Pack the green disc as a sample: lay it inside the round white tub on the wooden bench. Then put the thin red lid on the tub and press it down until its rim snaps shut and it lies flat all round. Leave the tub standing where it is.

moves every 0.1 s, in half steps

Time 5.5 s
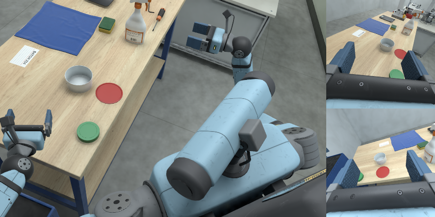C551 R553662463405507532532512594094e640748438 L432687380492507599600499508094e422656239

hold
R492506495500500498500
R479516487500498494500
R460530476499496486500
R440546466499494478500
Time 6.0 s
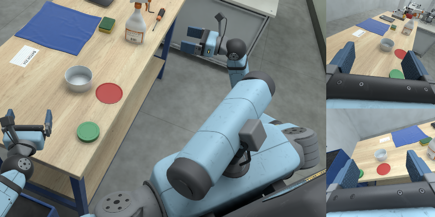C551 R546667459406515530532510594094e638748438 L432687380492507599600499508094e422656239

R427556459498492476500
R425560455496492474500
R425560455496492472500
R425560455498492472500e448492503
R423560455498492472500
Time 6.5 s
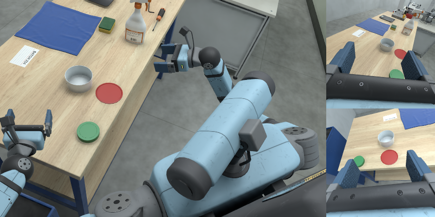C551 R525684447411539522526505596094e627747440 L432687380492507599600499508094e422656239

R423560455496492472500
R425560455496492472500
R427558455498492472500
R427558455498492472500
R427558453496490472500e433488490
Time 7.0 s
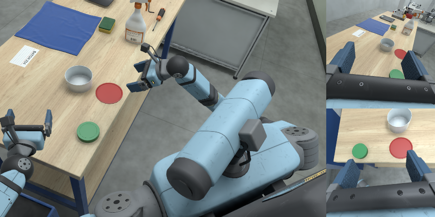C551 R503701435423562515520501598094e611743440 L432687380492507599600499508094e422656239

R427558455496490472500e429488484
R425558455498492472500
R427558455498492472500
R427558455496492472500
R427558455496492472500
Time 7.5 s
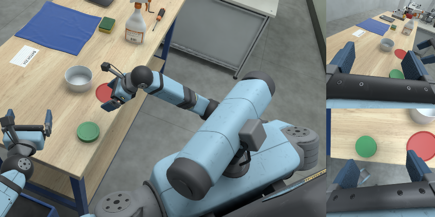C551 R482717422442581507512500599094e591738436 L432687380492507599600499508094e422656239

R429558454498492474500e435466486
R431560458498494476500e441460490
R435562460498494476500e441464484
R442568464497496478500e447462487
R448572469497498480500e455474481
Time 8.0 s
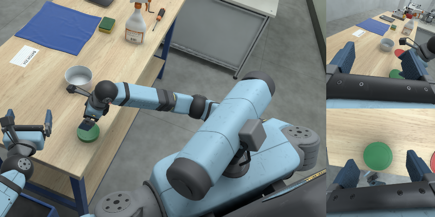C551 R464736411463593503507500600094e574728432 L432687380492507599600499508094e422656239

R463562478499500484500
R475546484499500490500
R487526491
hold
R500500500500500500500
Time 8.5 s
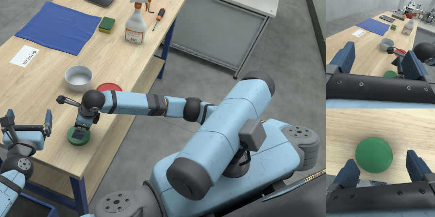C551 R459745408469595502506500600094e568727427 L432687380492507599600499508094e422656239

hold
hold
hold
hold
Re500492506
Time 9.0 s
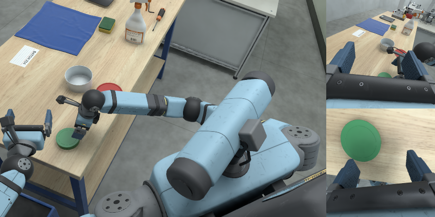C551 R459744408469595502506500600094e568727427 L432687380492507599600499508094e422656239

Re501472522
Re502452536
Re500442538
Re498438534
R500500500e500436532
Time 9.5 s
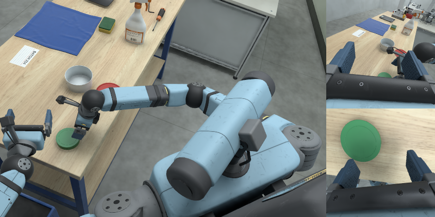C551 R459744408469595502506499600094e568714435 L432687380492507599600499508094e422656239

R498500500e498442524
R490500495498496500500e490464507
R477502485498490502500e483490489
R460504474500484504500
R448506469500480506500
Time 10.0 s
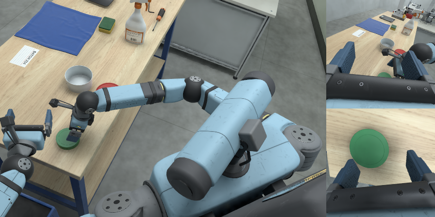C551 R452745404467594499497500600094e564706435 L432687380492507599600499508094e422657239

R444506465501478508500
R446506467500478506500
R460504474498484504500
R475502484498490504500
hold
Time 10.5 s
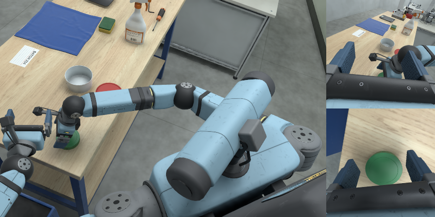C551 R441746397464593493482500598094e555706426 L432687380492507599600499508094e422656239

R496500498
hold
R500500500
R502502500
R500512502
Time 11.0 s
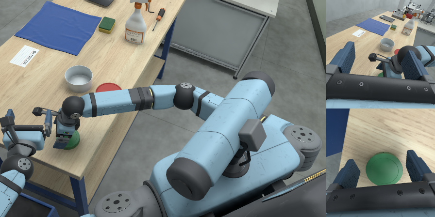C551 R441747397463593493482500598094e555706425 L432687380492507599600499508094e422657239

R500524502
R500526500
R500520500
R500510500
hold
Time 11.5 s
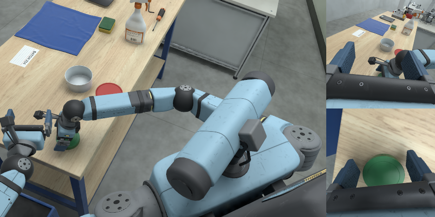C551 R441752397463593493482500598094e555708425 L432687380492507599600499508094e422657239

hold
R500500500500500500494
hold
hold
R500500500500500500494
hold
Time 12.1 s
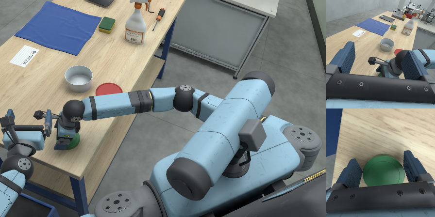C551 R441752397463593493482500598084e555708425 L432687380492507599600499508094e422657239

R500500500500500500494
hold
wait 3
R500486500
R500468506
R502450528
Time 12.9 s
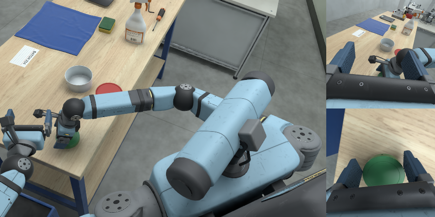C551 R441749398463593493482500598084e555707425 L432687380492507599600499508094e422657239

R505438554
R507440572500502504500
R505444582501504510500
R506454590499506518500
R504462596498510524500e545506541
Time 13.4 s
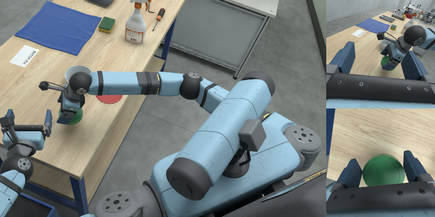C551 R443733418456590494485499599084e562700435 L432687380492507599600499508094e422657239

R504468598498512528500e548518537
R504472596498512530500e548518535
R504474596498512532500
R504474598498512532500
R504472598498512532500
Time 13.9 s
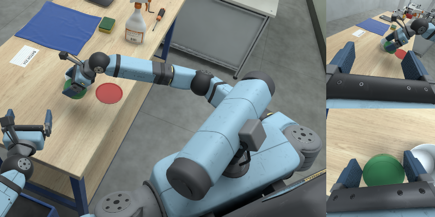C551 R444725445431573499497499600084e575705444 L432687380492507599600499508094e422657239

R504474596498512532500
R504478594500512528500
R506486588500510524500
R504500564499506514500
R505512540
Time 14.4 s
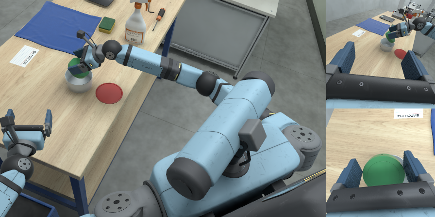C551 R445721469417555505506500600084e581709447 L432687380492507599600499508094e422657239

R501508516
hold
hold
hold
R500512500500500502500
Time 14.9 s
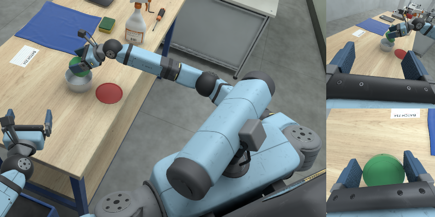C551 R445723471416555505506500600084e581709447 L432687380492507599600499508094e422656239

R500524500500500504500
R500536500
R500544500500500502500
R500546500
R500546500
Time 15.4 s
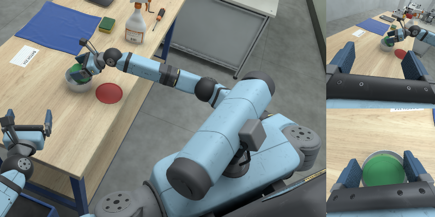C551 R445734472415553505506500600084e581715444 L432687380492507599600499508094e422656239

R500536500
R500528498
R500520498
R500514500500500500514
R502508500
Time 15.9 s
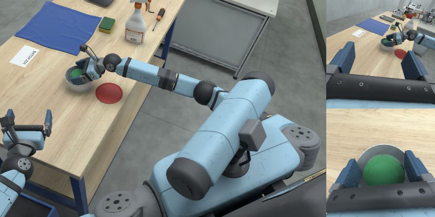C551 R445740471415553505506500600089e581718443 L432687380492507599600499508094e422656239

hold
R500502500500500498496
hold
hold
R500502500
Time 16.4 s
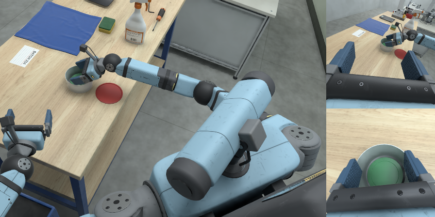C551 R445741471416553505506500600085e581718443 L432687380492507599600499508094e422657239

hold
hold
R500484500
R502466500502498500494
R510456497510490497500
R518458493518482495500
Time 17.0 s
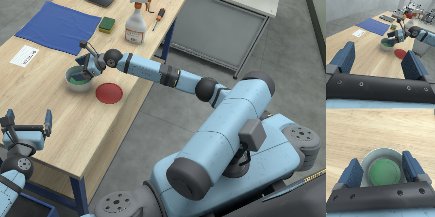C551 R447733471416554504501495600079e582715445 L432687380492507599600499508094e422657239

R522470493522478493494
R522484493523476491500
R522496495523476491494
R522500493524476492500
R522504493524474492494
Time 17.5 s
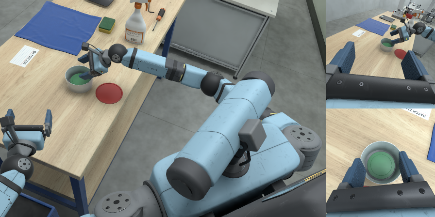C551 R453730469421561498477473594061e587711449 L432687380492507599600499508094e422657239

R522506495523474491500
R522506493523476491494
R520508493523476491500
R520510495523476491494
R520508495524476492500
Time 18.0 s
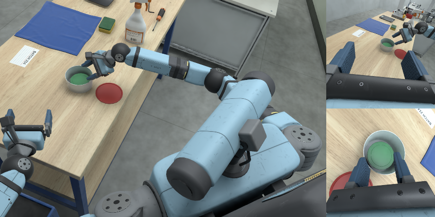C551 R459733467427568495454456577049e590708452 L432687380492507599600499508094e422657239

R522510495524476492494
R522510495523476491500
R522510495523476491494
R520512495523476491500
R520512495523476491494
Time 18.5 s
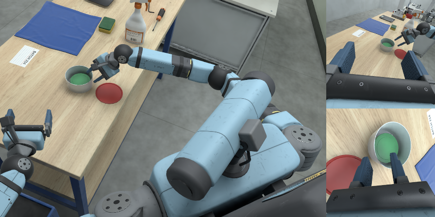C551 R465736465435576496434446552031e594706454 L432687380492507599600499508094e422657239

R522512495524476492500
R524516494522478493500
R524516494522478493500
R524518494521478491500
R524522492521478491500
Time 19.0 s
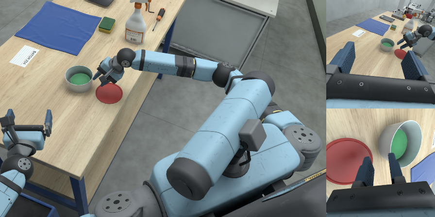C551 R471740464441581499421443524031e598704456 L432687380492507599600499508094e422657239

R528530492520480493503
R530534492518480493500
R526530494516484495497
R516522497510490497500
R508512497504496498500
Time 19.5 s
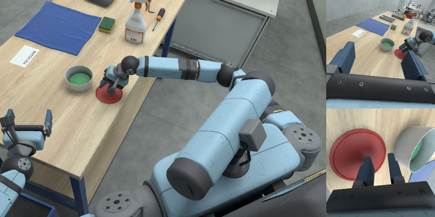C551 R477748462445584502416445504030e602704458 L432687380492507599600499508094e422657239

hold
R500500500500500500500
hold
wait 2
R500512500
R500524500
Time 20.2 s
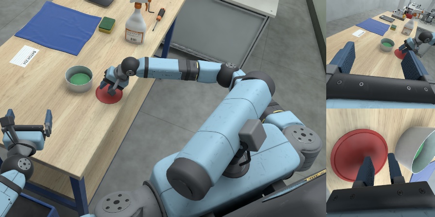C551 R478750462445584502416445504030e603705458 L432687380492507599600499508094e422656239

R498528500
R500524500
R514514495
R527506490
R539508486
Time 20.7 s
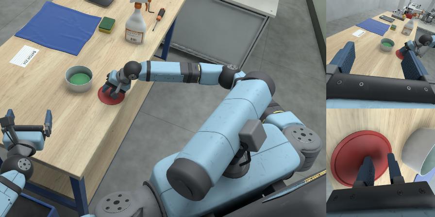C551 R481753461445583503417445504029e605707458 L432687380492507599600499508094e422656239

R543508485
R541508487500500498500
R533508488
R520508493
R508508497
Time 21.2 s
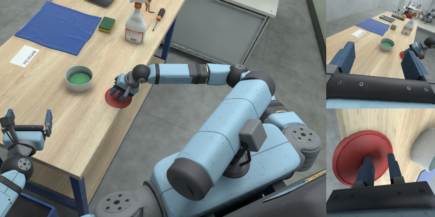C551 R489753458445584503417445504029e614707460 L432687380492507599600499508094e422657239

hold
hold
R502492502500500502500
R506478502501500508500
R514472501499500518500
R526478498500498526500
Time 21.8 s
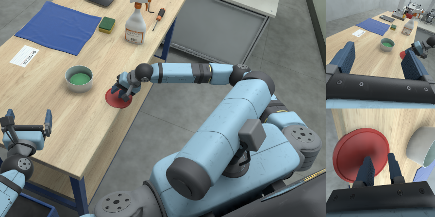C551 R490749458440580503421439504030e618708461 L432687380492507599600499508094e422657239

R536488500502498532500
R540494499502500534500
R542498499500500534500
R542498499500498534500
R542498499500498536500
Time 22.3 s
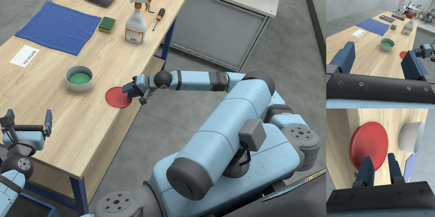C551 R501747457418557503443418502030e639717458 L432687380492507599600499508094e422657239

R542498499500500536494
R538502500502500532500
R528506500502500530500
R516514499500500528494
R506520500500498526500
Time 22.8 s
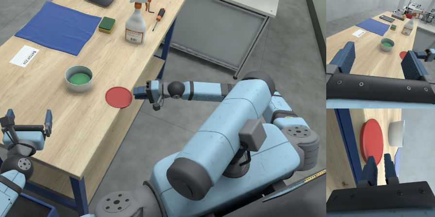C551 R510748457405529503471404501018e654727451 L432687380492507599600499508094e422657239

R502522500502500524496
R500524500501500522500
R500526500499500520500
R500524502499500520500
R500520498501500518500
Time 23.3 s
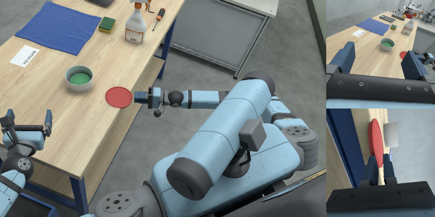C551 R511755457400508503492400500014e654732448 L432687380492507599600499508094e422656239

R500514500501500514500
hold
hold
hold
R494500498
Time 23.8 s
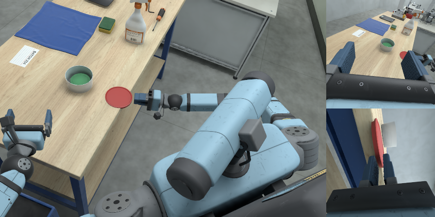C551 R510756457400502503498400500014e654733448 L432687380492507599600499508094e422656239

R488500499
R488500499
R490500501
R494500500
hold
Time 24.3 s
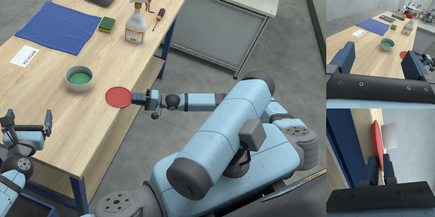C551 R508756457400502503498400500014e651734448 L432687380492507599600499508094e422656239

hold
R500500500500500500495
hold
hold
R500500500500500500497
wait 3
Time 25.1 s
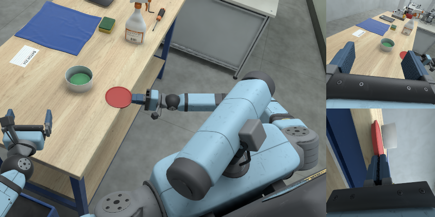C551 R508756457400502503498400500003e651734448 L432687380492507599600499508094e422656239

R500500500500500500497
hold
hold
R500486500500500500504
R498466500
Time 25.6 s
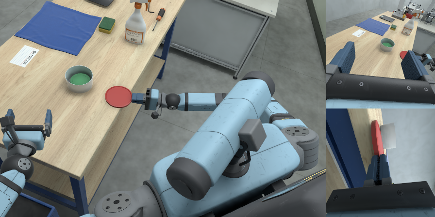C551 R508754457400503503497400500002e652734448 L432687380492507599600499508094e422656239

R488442503
R476426506
R455424511500502500500
R433436516500506500500
R417458521500510500500
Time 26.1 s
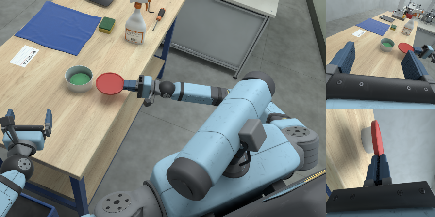C551 R495736460400503505497400500003e643734449 L432687380492507599600499508094e422656239

R407478524500512500500
R401488526500514500500
R401496526500514500500
R407504524500512500500
R419512519500510500500
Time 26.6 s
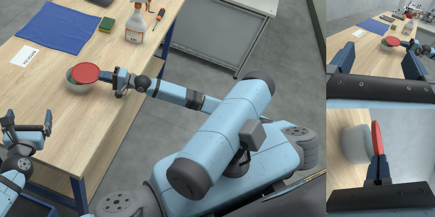C551 R469734467401503516497400500003e615744440 L432687380492507599600499508094e422656239

R447520513500508500500
R472526508
R492520503
hold
R500502500
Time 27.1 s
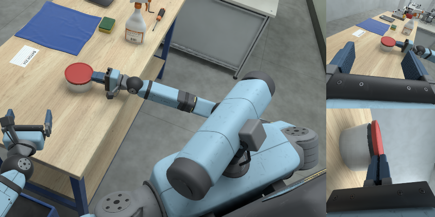C551 R464738468402503519497400501003e606744437 L432687380492507599600499508094e422656239

hold
R500502500
R500508500
R500516500
R500516500
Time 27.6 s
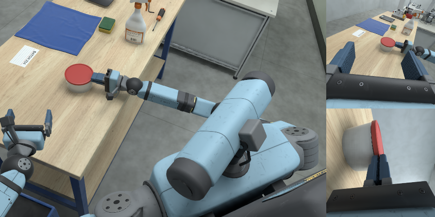C551 R463740468402503519497400501003e606744437 L432687380492507599600499508094e422656239

R500512500500500500514
R500506502500500500511
hold
hold
hold
hold
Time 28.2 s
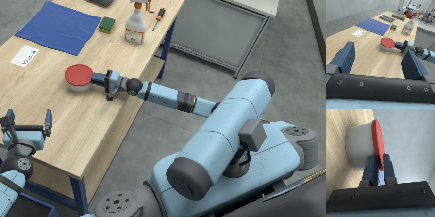C551 R463741469402503519497400501014e606744437 L432687380492507599600499508094e422656239

R512498497500500498500
R522496495498500494500
R518492497497500484500
R506484498496500476500
R502480500494500470500e493474520
